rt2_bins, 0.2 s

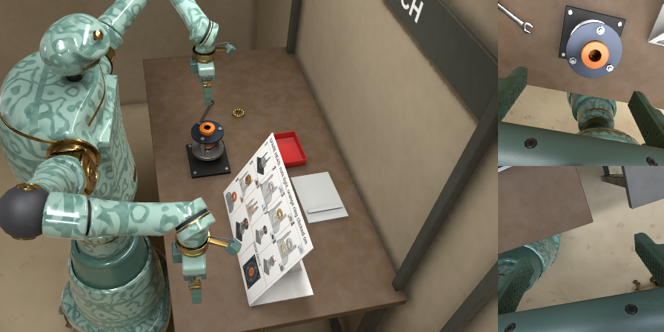R 330 -465 319, 0 0 -100, 0 -100 0, 110. L 379 202 304, -1 0 -100, 9 -100 0, 110. Base. Camera 347 -1014 1290, 10 66 -74, 99 -10 5

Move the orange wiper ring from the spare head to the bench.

0 128 128 128 128 128 128 0 129 123 115 128 128 128 0 128 128 128
